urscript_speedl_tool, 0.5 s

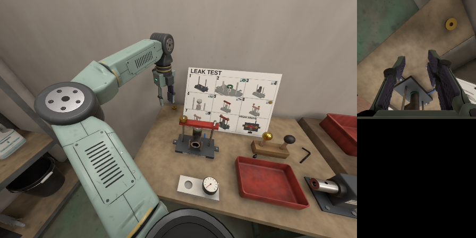R -61 343 530, 0 100 0, 76 0 65, 43. Base. Head 11 41. Camera 482, 0 66 75, 100 0 0

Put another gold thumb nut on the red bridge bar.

speedl(in_tool([0.027, 0.027, 0.029, 0.00, 0.00, -0.73]), a=5)
rq_move(163)
set_base([0.000, 0.000, 0.000])
set_head([0.00, 0.00])
